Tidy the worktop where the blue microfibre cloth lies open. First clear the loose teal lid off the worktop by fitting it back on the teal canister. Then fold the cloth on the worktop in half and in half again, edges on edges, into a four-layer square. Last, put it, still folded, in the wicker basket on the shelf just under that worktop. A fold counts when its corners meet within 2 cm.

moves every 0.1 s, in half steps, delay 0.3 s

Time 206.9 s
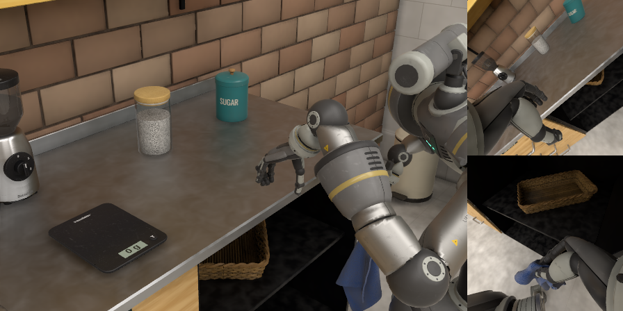C527 R607729601504572431422545543000t515531605i518544606m507544606r489538602l476540592e684638634 L525641494500600500575500434057t513495604i517425606m503426606r489425602l476423591e573644423

hold
hold
R538500505498496484500
R577502508498492470500
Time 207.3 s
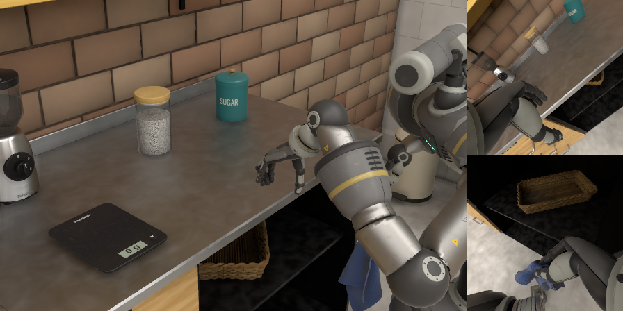C527 R607729601504572431422545543000t515531605i518544606m507544606r489538602l476540592e684638634 L525641494500600500575500434057t513495604i517425606m503426606r489425602l476423591e573644423

R596502510496490464500e493444517
R594502511496490464500e511466492
R591502513496490464500e526484471
R588500516497490462500e532494462
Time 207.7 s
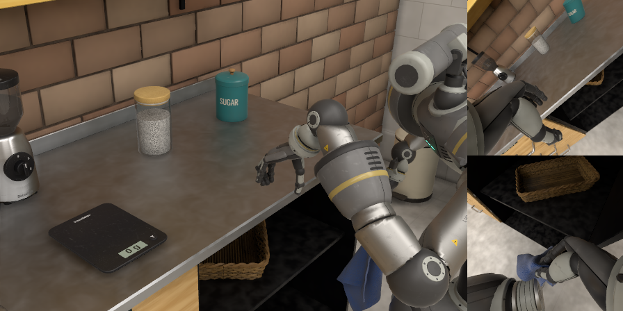C527 R618730602516570430427556539000t514531605i518544606m507544606r489538602l476540592e683632636 L525641494500600500575500434057t513495604i517425606m503426606r489425602l476423591e573644423

R577492528500490466500e527494466
R566484544502490472500e523490471
R548470566509490481500e529488462
R532460585516492491500e534494451
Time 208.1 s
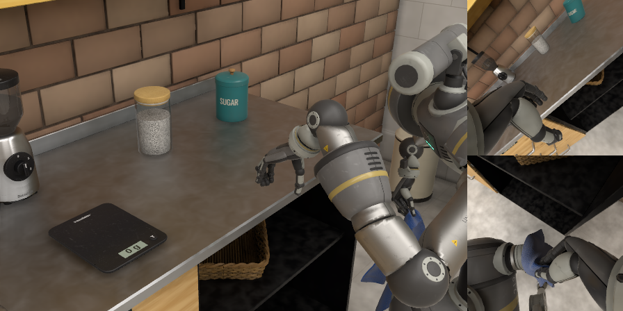C527 R638729605539561430442575533000t514531605i518543606m507544606r489538602l476540592e687627632 L525641494500600500575500434057t513495604i517425606m503426606r489425602l476423591e573644423

R519454595518494494500e531504451
R511452598518494497500e523518456
R504448598518494497500e515530467
R503444596518494497500e510538473
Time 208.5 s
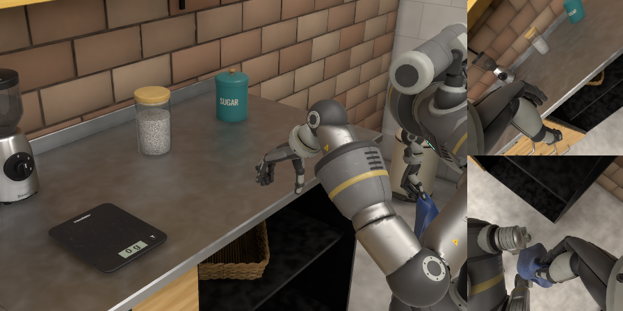C527 R648722620549561438449578536000t514531605i518543606m507544606r489538602l476540592e693625623 L525641494500600500575500434057t513495604i517425606m503426606r489425602l476423591e573644423

R500438592518496502500e507546475
R496432587522498506500e504548475
R490426579523500511500e503522488
R487420574522502514500e501492502
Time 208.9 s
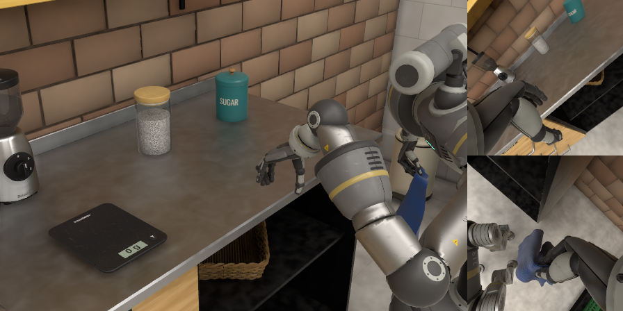C527 R649711641552568448449574544000t514531605i518543606m507544606r489538602l476540592e697631615 L525641494500600500575500434057t513495604i517425606m503426606r489425602l476423591e573644423

R484416573523502515500e498500504
R483416572525500517500e494516505
R480416568523502518500e494508512
R478416565523502518500e492492520
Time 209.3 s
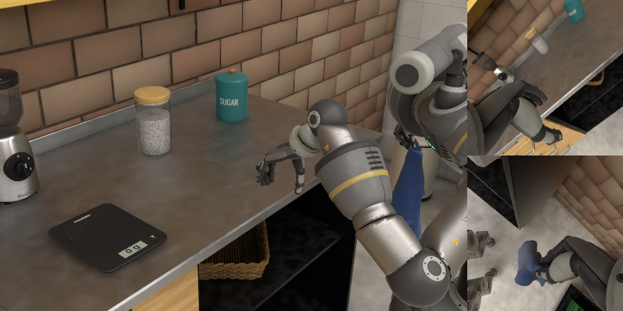C527 R647695659546580460443561556000t514532605i518544606m507545607r489538602l476540592e698636612 L525641494500600500575500434057t513495604i517425606m503426606r489425602l476423591e573644423

R469416557523500518500e492490520
R461416545522496521500
R452418532520492528500
R449418525519490530500
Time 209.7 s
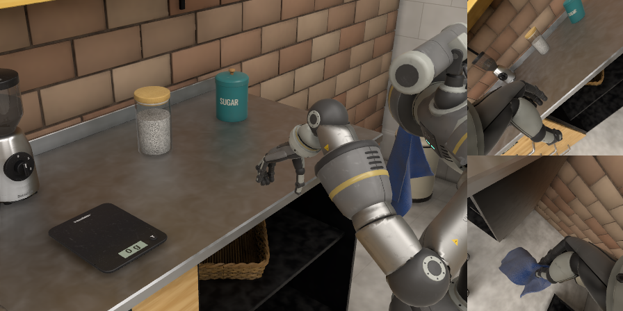C527 R642677674534591475437542565000t514532605i518544606m507545607r489538602l476540592e697636614 L525641494500600500575500434057t513495604i517425606m503426606r489425602l476423591e573644423

R446420517518488532500
R441422513518488532500
R439422512519488530500
R441422513519488530500
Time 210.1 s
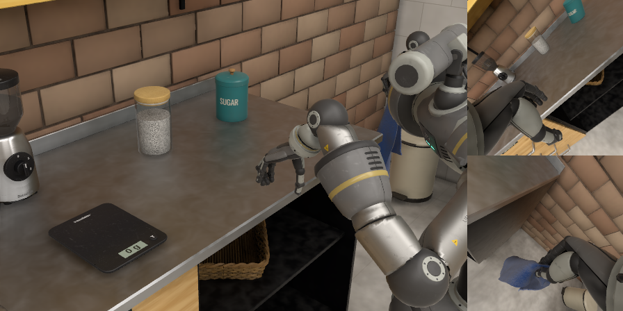C527 R631660681516598490427519566000t514532605i518544606m508545607r489538602l476540592e695636618 L525641494500600500575500434057t513495604i517425606m503426606r489425602l476423591e573644423

R441422513518488532500
R441422513518488532500
R441422513518488532500
R439424512518488532500
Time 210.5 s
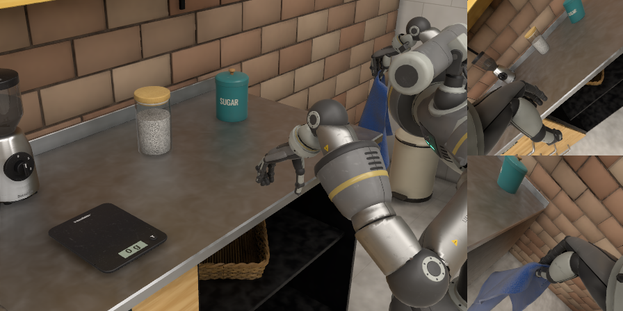C527 R618643684494600505420493560000t514532605i518544606m508545607r489538602l476540592e691638623 L525641494500600500575500434057t513495604i517425606m503426606r489425602l476423591e573644423

R441424511519488533500
R442424505519488530500
R442426495517486530500
R441428483514482529500
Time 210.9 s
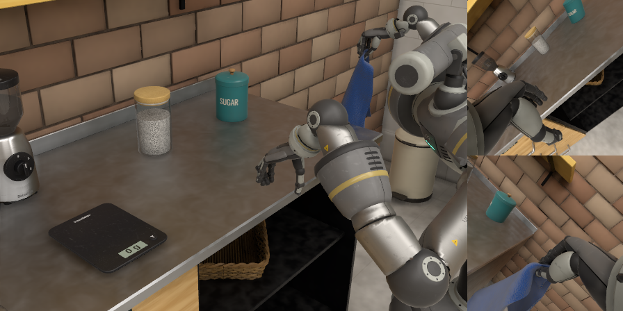C527 R604626687471594516420467550000t514533605i518545606m508546607r489538602l476540592e685640631 L525641494500600500575500434057t513495604i517425606m503426606r489425602l476423591e573644423

R443428469509476526500
R444428457508472524500
R445430448506470523500
R445430444506470523500
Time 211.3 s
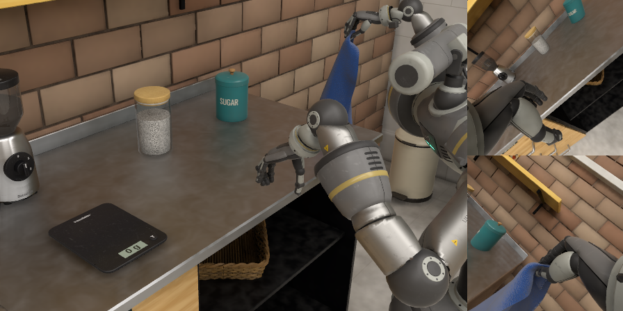C527 R591610685449583521424445535000t514533605i518545606m508546607r489538602l476540592e678642639 L525641494500600500575500434057t513495604i517425606m503426606r489425602l476423591e573644423

R445432441504468522500t503536479
R445434441504468522500
R444442437506470523500
R445452431507470520500
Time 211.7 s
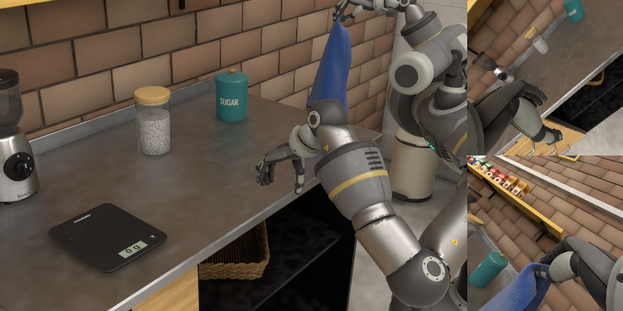C527 R578595674433573512429432516000t515533605i518545606m508546607r489538602l476540592e668642647 L525641494500600500575500434057t513495604i517425606m503426606r489425602l476423591e573644423

R444462422503470508500
R441472415502470496500
R440484407502470489500e447456526
R442494406503470488500
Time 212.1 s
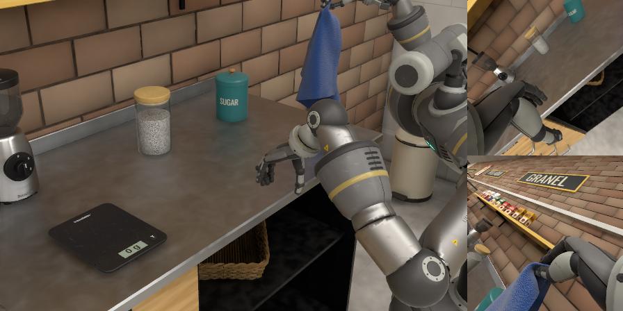C527 R566583659422562498438422498000t515533605i518545606m508546607r489538602l476540592e657640654 L525641494500600500575500434057t513495604i517425606m503426606r489425602l476423591e573644423

R444496405503470488500
R444496405503470490500
R444496405502470489500
R448498411502472489500
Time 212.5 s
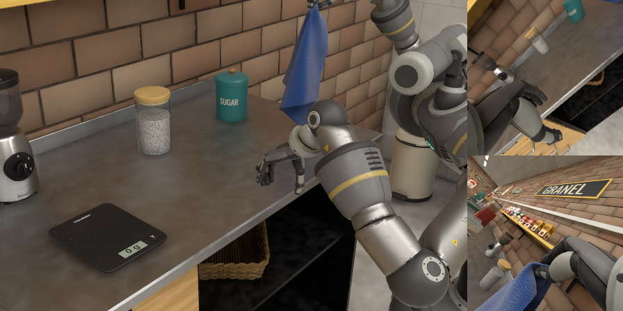C527 R554580639429569483434427482000t516533605i518545606m507545607r489538602l476540592e645632659 L525641494500600500575500434057t513495604i517425606m503426606r489425602l476423591e573644423

R467498445503484493500
R489500481502494499500
hold
hold
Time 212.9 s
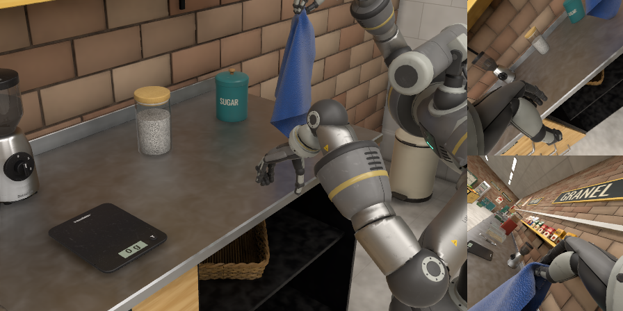C527 R543579620440574470433433467000t516533605i518545606m507545607r489538602l476540592e629625663 L525641494500600500575500434057t513495604i517425606m503426606r489425602l476423591e573644423

hold
hold
R500498500
hold
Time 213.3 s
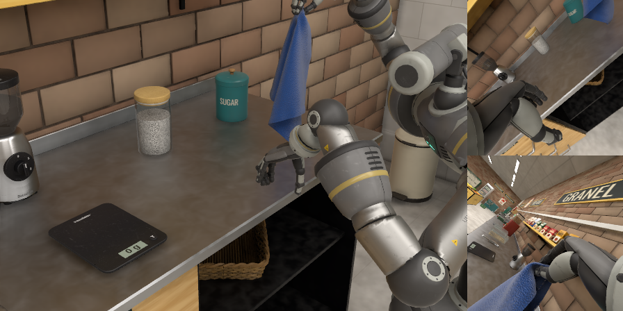C527 R542579619440574470434433466000t516533605i518545606m507545607r489538602l476540592e626624663 L525641494500600500575500434057t513495604i517425606m503426606r489425602l476423591e573644423

hold
hold
hold
hold
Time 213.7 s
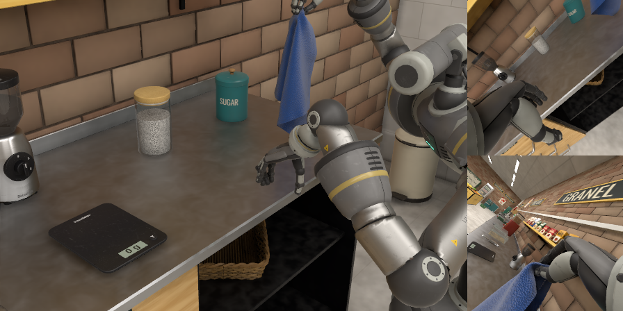C527 R542579619440574470434433466000t516533605i518545606m507545607r489538602l476540592e626624663 L525641494500600500575500434057t513495604i517425606m503426606r489425602l476423591e573644423

hold
hold
hold
hold
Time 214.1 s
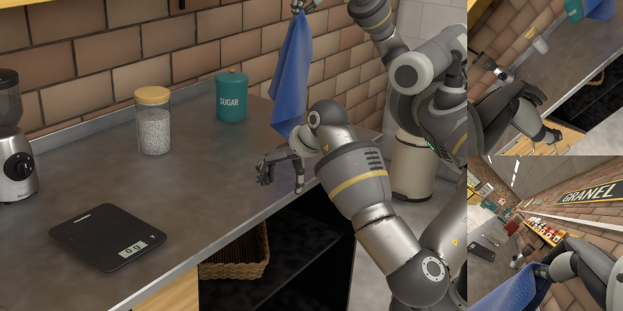C527 R542579619440574470434433466000t516533605i518545606m507545607r489538602l476540592e626624663 L525641494500600500575500434057t513495604i517425606m503426606r489425602l476423591e573644423

hold
hold
hold
hold
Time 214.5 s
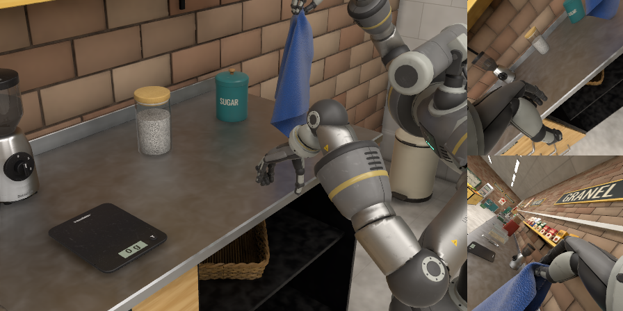C527 R542579619440574470434433466000t516533605i518545606m507545607r489538602l476540592e626624663 L525641494500600500575500434057t513495604i517425606m503426606r489425602l476423591e573644423

hold
hold
hold
hold
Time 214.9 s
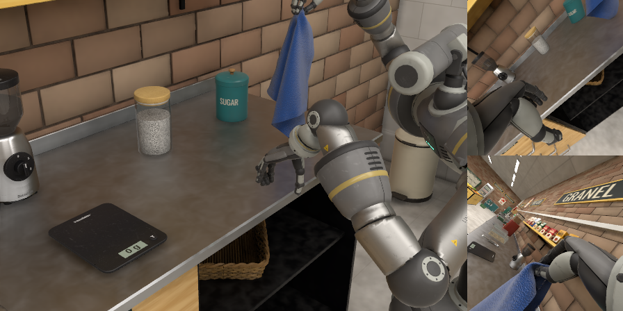C527 R542579619440574470434433466000t516533605i518545606m507545607r489538602l476540592e626624663 L525641494500600500575500434057t513495604i517425606m503426606r489425602l476423591e573644423

hold
hold
hold
hold
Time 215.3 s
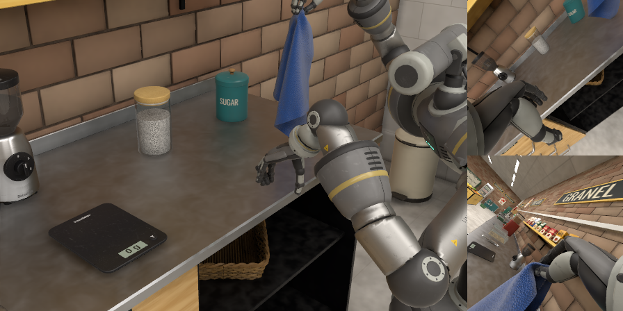C527 R542579619440574470434433466000t516533605i518545606m507545607r489538602l476540592e626624663 L525641494500600500575500434057t513495604i517425606m503426606r489425602l476423591e573644423

hold
hold
hold
hold
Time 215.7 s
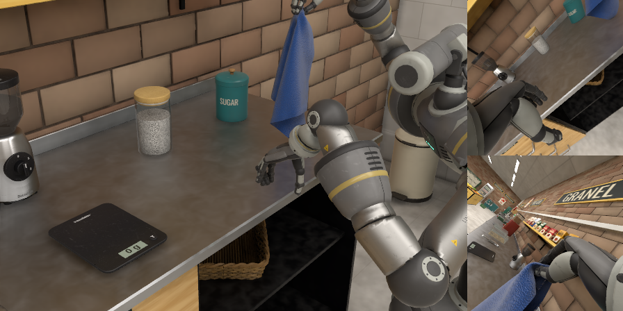C527 R542579619440574470434433466000t516533605i518545606m507545607r489538602l476540592e626624663 L525641494500600500575500434057t513495604i517425606m503426606r489425602l476423591e573644423

hold
hold
hold
hold
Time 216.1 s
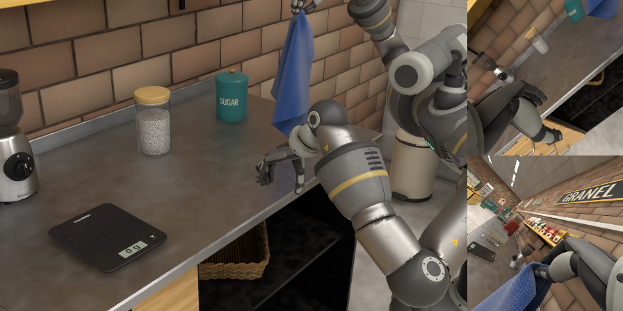C527 R542579619440574470434433466000t516533605i518545606m507545607r489538602l476540592e626624663 L525641494500600500575500434057t513495604i517425606m503426606r489425602l476423591e573644423

hold
hold
hold
hold
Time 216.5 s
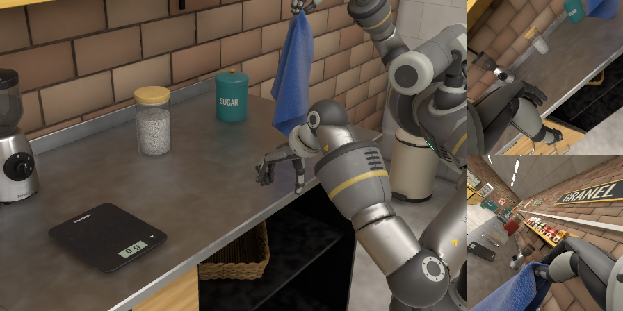C527 R542579619440574470434433466000t516533605i518545606m507545607r489538602l476540592e626624663 L525641494500600500575500434057t513495604i517425606m503426606r489425602l476423591e573644423

hold
hold
hold
hold
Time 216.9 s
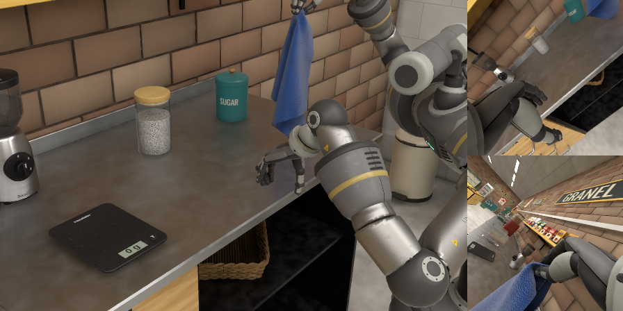C527 R542579619440574470434433466000t516533605i518545606m507545607r489538602l476540592e626624663 L525641494500600500575500434057t513495604i517425606m503426606r489425602l476423591e573644423

hold
hold
hold
hold
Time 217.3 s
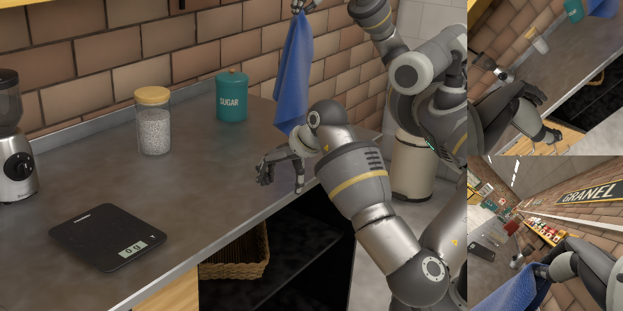C527 R542579619440574470434433466000t516533605i518545606m507545607r489538602l476540592e626624663 L525641494500600500575500434057t513495604i517425606m503426606r489425602l476423591e573644423

hold
hold
hold
hold
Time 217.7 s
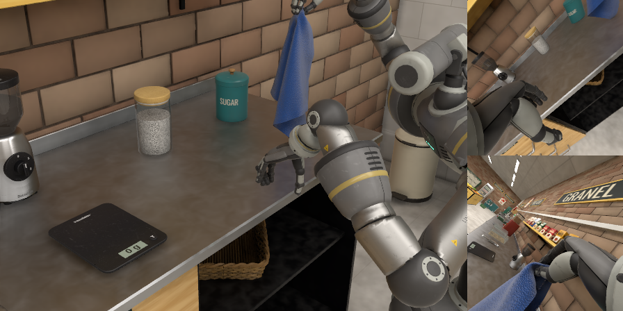C527 R542579619440574470434433466000t516533605i518545606m507545607r489538602l476540592e626624663 L525641494500600500575500434057t513495604i517425606m503426606r489425602l476423591e573644423

hold
hold
hold
hold
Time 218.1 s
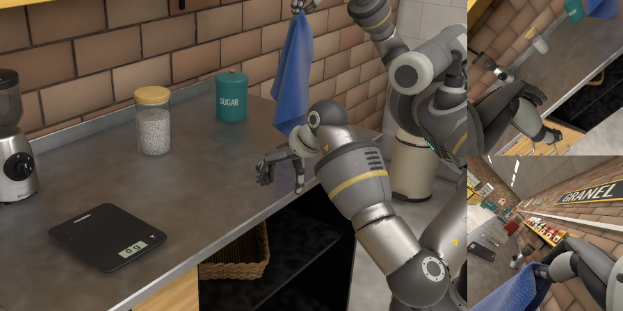C527 R542579619440574470434433466000t516533605i518545606m507545607r489538602l476540592e626624663 L525641494500600500575500434057t513495604i517425606m503426606r489425602l476423591e573644423

hold
hold
hold
hold
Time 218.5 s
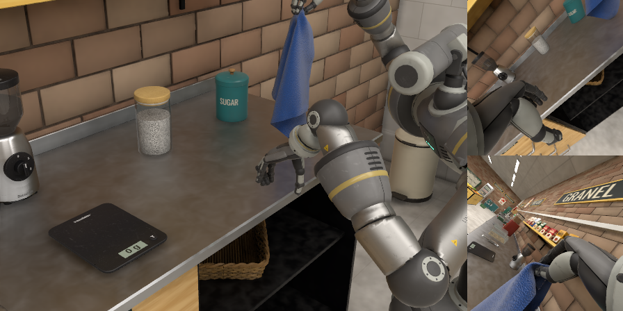C527 R542579619440574470434433466000t516533605i518545606m507545607r489538602l476540592e626624663 L525641494500600500575500434057t513495604i517425606m503426606r489425602l476423591e573644423

hold
hold
hold
hold
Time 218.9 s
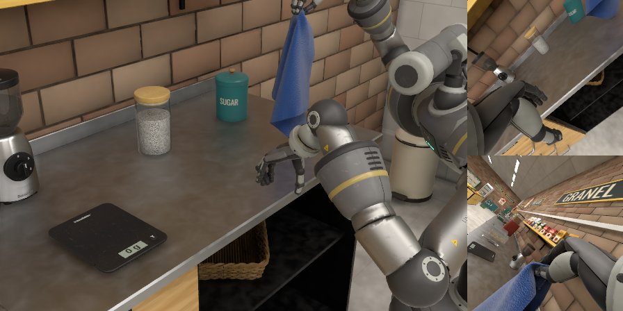C527 R542579619440574470434433466000t516533605i518545606m507545607r489538602l476540592e626624663 L525641494500600500575500434057t513495604i517425606m503426606r489425602l476423591e573644423

hold
hold
hold
hold
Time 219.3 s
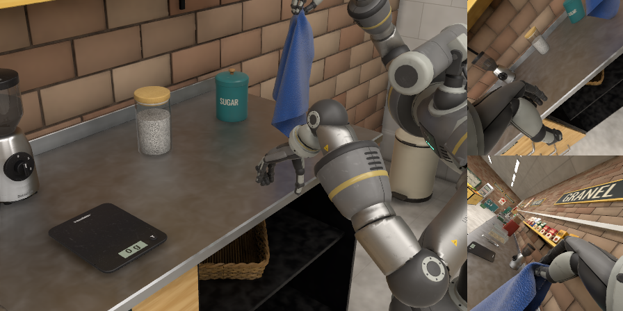C527 R542579619440574470434433466000t516533605i518545606m507545607r489538602l476540592e626624663 L525641494500600500575500434057t513495604i517425606m503426606r489425602l476423591e573644423

hold
hold
hold
hold
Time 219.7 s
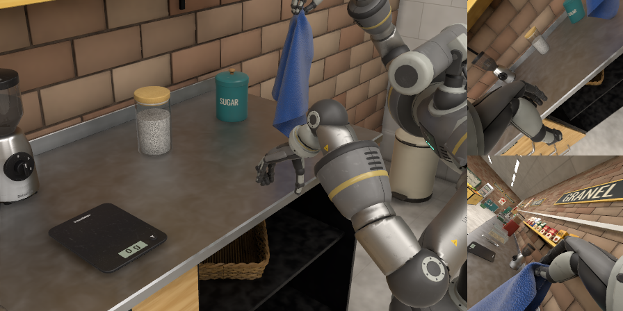C527 R542579619440574470434433466000t516533605i518545606m507545607r489538602l476540592e626624663 L525641494500600500575500434057t513495604i517425606m503426606r489425602l476423591e573644423

hold
hold
hold
hold
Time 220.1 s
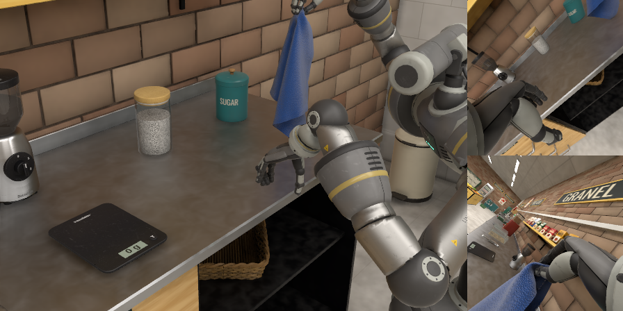C527 R542579619440574470434433466000t516533605i518545606m507545607r489538602l476540592e626624663 L525641494500600500575500434057t513495604i517425606m503426606r489425602l476423591e573644423

hold
hold
hold
hold
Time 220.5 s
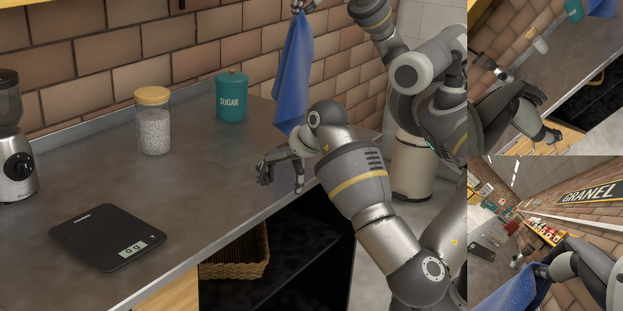C527 R542579619440574470434433466000t516533605i518545606m507545607r489538602l476540592e626624663 L525641494500600500575500434057t513495604i517425606m503426606r489425602l476423591e573644423

hold
hold
hold
hold
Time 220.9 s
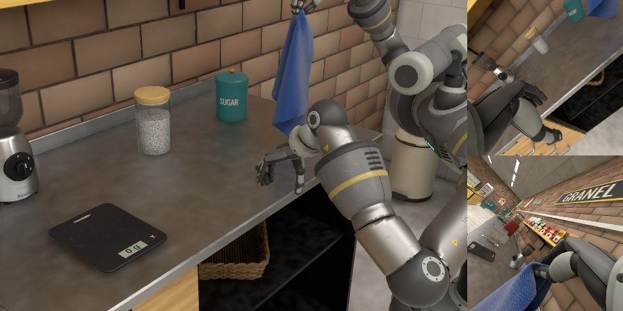C527 R542579619440574470434433466000t516533605i518545606m507545607r489538602l476540592e626624663 L525641494500600500575500434057t513495604i517425606m503426606r489425602l476423591e573644423

R484528482506500495500
R469556463514500492500
R460568455516500491500
R461566457516502491500
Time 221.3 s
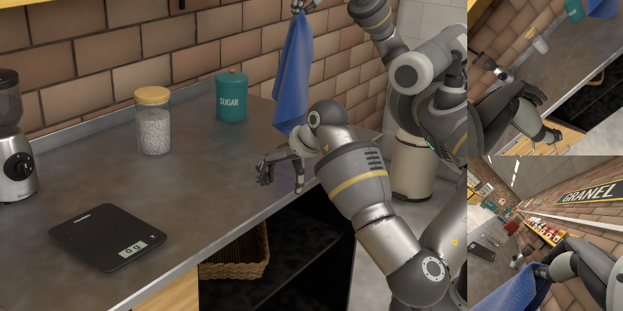C527 R542580619440575471433433466000t516533605i518545606m507545607r489538602l476540592e626624663 L525641494500600500575500434057t513495604i517425606m503426606r489425602l476423591e573644423

R463566455516502491500
R462566454516500491500
R458570452510498490500
R456570453502496489500
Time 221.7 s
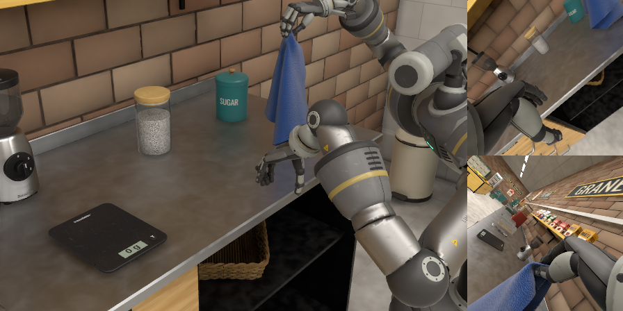C527 R534594610446582480429443459000t516533605i518545606m507545607r489538602l476540592e623623663 L525641494500600500575500434057t513495604i517425606m503426606r489425602l476423591e573644423

R455570451499496488500
R453570452499496488500
R453572452499498488500
R453570452499498488500
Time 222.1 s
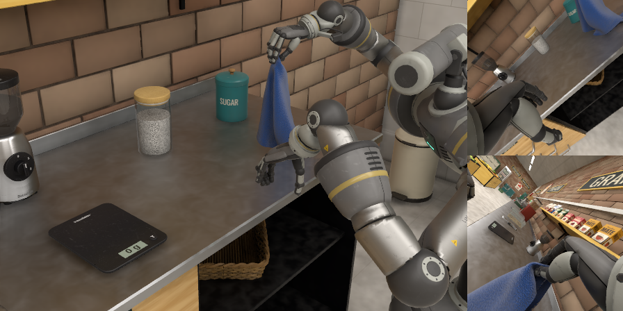C527 R525609600452586484425451455000t516533605i518545606m507545607r489538602l476540592e616621663 L525641494500600500575500434057t513495604i517425606m503426606r489425602l476423591e573644423

R453568452499496488500
R453570452499496488500
R452568451499498488500e437492481
R451564449500498490500
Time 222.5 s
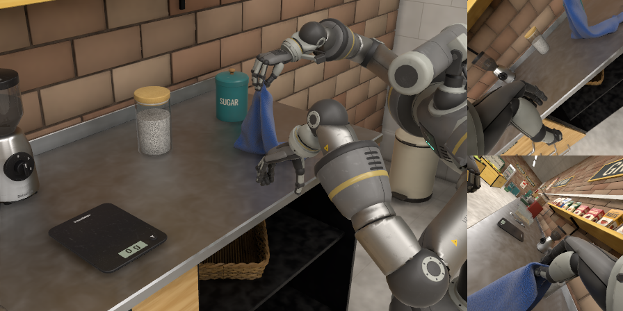C527 R515624589461590482422457454000t516533605i518545606m507544607r489538602l476540592e605620661 L525641494500600500575500434057t513495604i517425606m503426606r489425602l476423591e573644423

R451558449501500492500
R454558450503502490500
R454556450504502492500e430490462
R453554448505502494500
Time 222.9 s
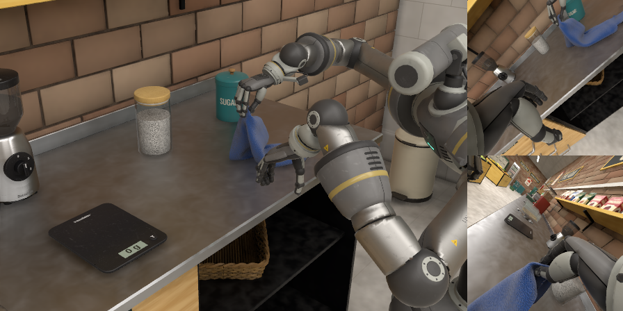C527 R505639579468593481420463452000t516533605i518545606m507544607r489538602l476540592e592618657 L525641494500600500575500434057t513495604i517425606m503426606r489425602l476423591e573644423

R450550447505502494500
R451554449506502491500e433490448
R451550449506502491500e436490445
R455544451504504492500
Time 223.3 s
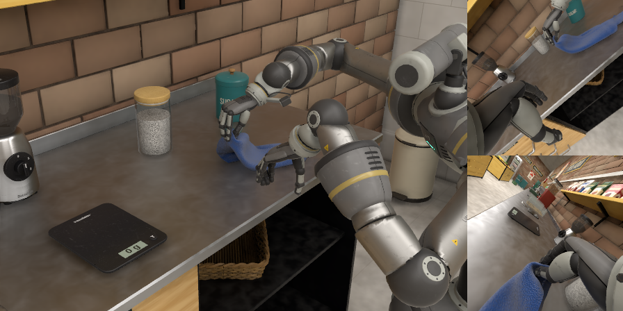C527 R495650568474595485417470452000t516533605i518545606m507544606r489538602l476540592e577617649 L525641494500600500575500434057t513495604i517425606m503426606r489425602l476423591e573644423

R459540453504504492500
R462534458505504494500
R465530459504504495500
R467526462503504493500
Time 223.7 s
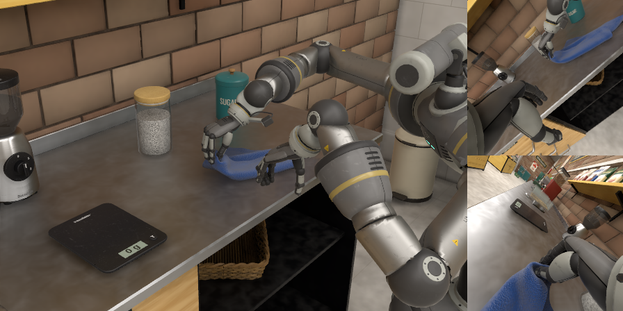C527 R485661557480597489415477453000t516533605i518545606m507544606r489538602l476540592e563616638 L525641494500600500575500434057t513495604i517425606m503426606r489425602l476423591e573644423

R478518476
hold
R500500500
hold
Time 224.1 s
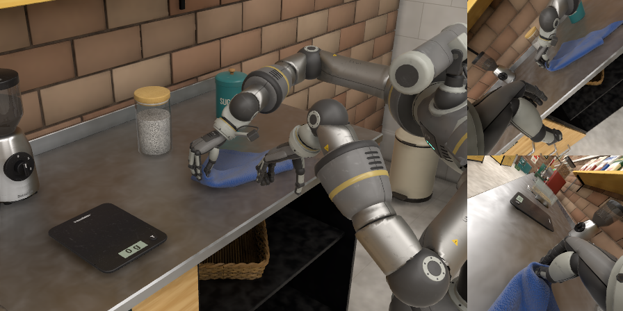C527 R478667549485598492412483455000t516533605i518545606m507544606r489538602l476540592e554617627 L525641494500600500575500434057t513495604i517425606m503426606r489425602l476423591e573644423

hold
hold
hold
R504500495502486499500
